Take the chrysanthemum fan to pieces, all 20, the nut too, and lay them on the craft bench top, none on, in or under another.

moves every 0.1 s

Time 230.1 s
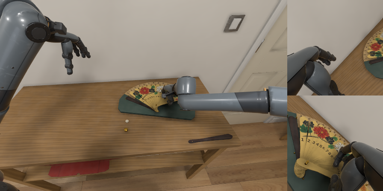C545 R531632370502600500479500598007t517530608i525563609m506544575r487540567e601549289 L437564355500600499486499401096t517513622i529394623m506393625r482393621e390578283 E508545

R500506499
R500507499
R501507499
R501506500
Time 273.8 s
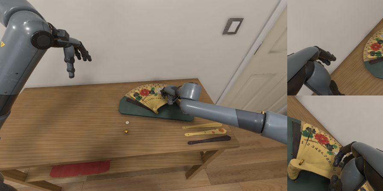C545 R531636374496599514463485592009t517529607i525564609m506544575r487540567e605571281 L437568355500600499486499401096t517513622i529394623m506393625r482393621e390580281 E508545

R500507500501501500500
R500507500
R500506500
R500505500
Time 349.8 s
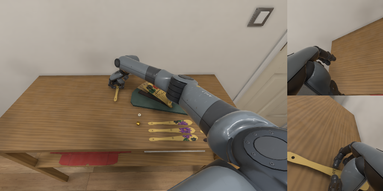C546 R456639399501600500403501522006t517529609i525559609m506544566r487541559e533575329 L378568300501600500542499409096t517513622i529394623m506393625r482393621e380580211 E475546

hold
hold
hold
hold
R500501500
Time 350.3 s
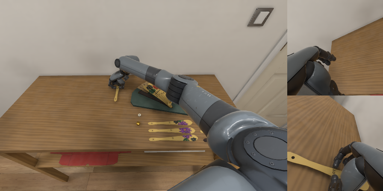C546 R456640399501600500403501523006t517529609i525559609m506544566r487541559e533575329 L378569300501600499542499409096t517513622i529394623m506393625r482393621e380580211 E475546

R500502500
R500503500
Rt501505497i500497499r500501499
R501501500
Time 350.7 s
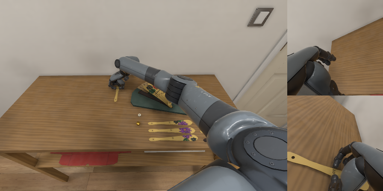C546 R456641399501600500403501522006t517530608i525559609m506544566r487542559e532575329 L378569300501600499542499409096t517513622i529394623m506393625r482393621e380580211 E475546

R501501500
hold
R500500500
hold
hold
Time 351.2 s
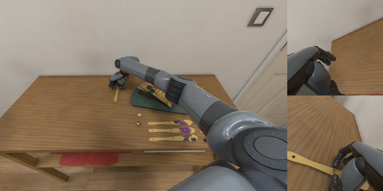C546 R456641400501600500403501522005t517530608i525559609m506544566r487542559e532576329 L378569300501600500542499409096t517513622i529394623m506393625r482393621e380580211 E475546

R499500500
Rt500502499i500498499 L500499499
Rt500500501i500499500
Rt500499500i500501500
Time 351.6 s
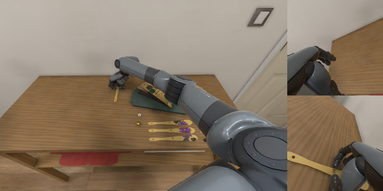C546 R455641400501600500403501522006t517530608i525559610m506544566r487542559e531575329 L378568300501600500542499409096t517513622i529394623m506393625r482393621e380580211 E475546

Rt500498500i500502500
R501499500t500497500i500504500 L500500501
Rt500497500i500506500m500500503r500499503
R501500500t500499500m500500505r500499505 L500500500
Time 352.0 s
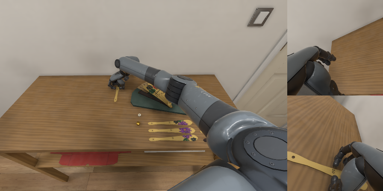C546 R456641400501600500403501522011t517527608i526564610m506544568r487542560e532575329 L378569300501600499542499409096t517513622i529394623m506393625r482393621e380580211 E475546

Rm500500506r500499506
Rm500500505r500499505
hold
Rm500500502
Ri500499499
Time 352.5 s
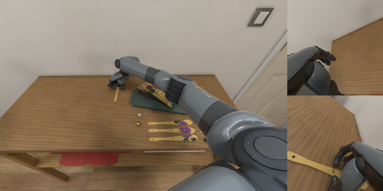C546 R456641400501600500403501523011t517527608i526565609m506544575r487540566e532575329 L378569300501600499542499409096t517513622i529394623m506393625r482393621e380580211 E475546

hold
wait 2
R498500499
hold
hold
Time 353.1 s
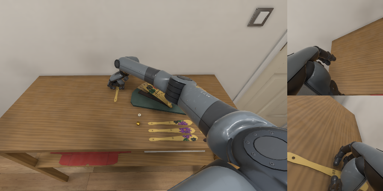C546 R455641399501600500403501522011t517527608i526565609m506544575r487540566e531576329 L378569300501600500542499409096t517513622i529394623m506393625r482393621e380580211 E475546

hold
R500498500
R501496500
R501492500
R502489500
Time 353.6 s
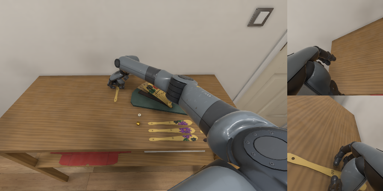C546 R456639399501600500403501523011t517527608i526565609m506544575r487540566e533575329 L378569300501600499542499409096t517513622i529394623m506393625r482393621e380580211 E475546

R506486498500501500500
R514484497500502500500
R523484496500504501500
R531483495500505501500
